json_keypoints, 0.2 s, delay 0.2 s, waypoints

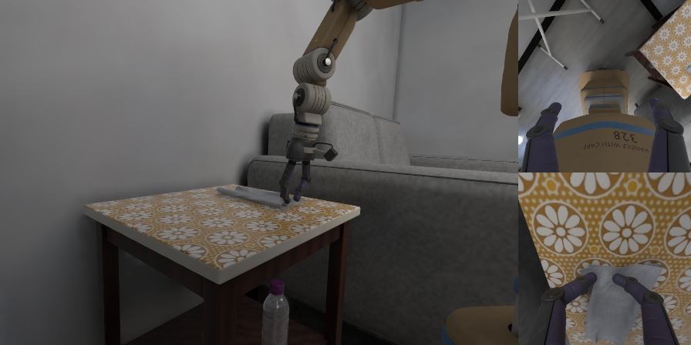R 239 -565 516, 11 -13 -99, 73 69 -1, 22, tips 0 -20 146, 0 19 146. L 284 -10 919, 0 0 -100, 0 -100 0, 126, tips 0 75 146, 0 -74 147. Camera 386 98 650, -9 -99 -11, -100 9 3
{"right": {"points": [225.9, -550.0, 634.5, 224.1, -580.0, 516.4, 254.7, -550.9, 516.1], "thumb": [0.0, -19.6, 146.0], "index": [0.0, 19.2, 146.3]}, "left": {"points": [284.5, -9.8, 1038.6, 284.0, -82.9, 918.6, 284.0, 63.2, 918.6], "thumb": [0.0, 74.6, 146.0], "index": [0.0, -74.0, 146.5]}}

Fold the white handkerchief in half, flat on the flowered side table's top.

{"right": {"points": [225.5, -546.7, 632.6, 220.1, -576.8, 514.5, 254.9, -550.0, 514.2], "thumb": [0.0, -20.3, 146.1], "index": [0.0, 19.8, 146.7]}, "left": {"points": [284.4, -9.9, 1038.7, 284.2, -82.9, 918.6, 284.3, 63.2, 918.7]}}
